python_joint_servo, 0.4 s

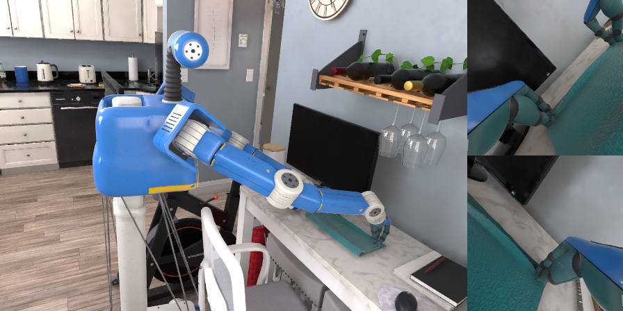R joints 53 40 -39 35 78 -41 -25, 772 -365 940, 8 3 -100, 96 25 9, 0, tips 15 41 125, 22 50 126, 4 50 125. L joints 61 3 -68 53 -1 -58 83, 711 -118 941, 38 -1 -93, -93 2 -38, 0, tips 17 -41 126, 23 -54 127, 5 -49 125. Torso joints 729. Base. Camera -120 -1244 1654, 30 89 -35, 95 -30 6
right.servo_j([0.933, 0.700, -0.677, 0.620, 1.368, -0.713, -0.445])
right.gripper.move(0.000)
right.move_thumb(0.015, 0.041, 0.125)
right.move_index(0.022, 0.050, 0.126)
right.move_middle(0.004, 0.050, 0.125)
left.servo_j([1.071, 0.045, -1.179, 0.926, -0.025, -1.010, 1.448])
left.gripper.move(0.000)
left.move_thumb(0.017, -0.041, 0.126)
left.move_index(0.023, -0.054, 0.127)
left.move_middle(0.005, -0.049, 0.125)
torso.move(0.729)
base.move(0.000, 0.000, 0.000)

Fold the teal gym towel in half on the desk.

right.servo_j([0.921, 0.739, -0.683, 0.698, 1.345, -0.733, -0.382])
right.move_thumb(0.019, 0.073, 0.110)
right.move_index(0.018, 0.028, 0.115)
right.move_middle(0.005, 0.040, 0.120)
left.servo_j([1.076, 0.060, -1.168, 0.965, -0.014, -1.038, 1.431])
left.move_thumb(0.019, -0.076, 0.110)
left.move_index(0.018, -0.029, 0.115)
left.move_middle(0.005, -0.041, 0.120)
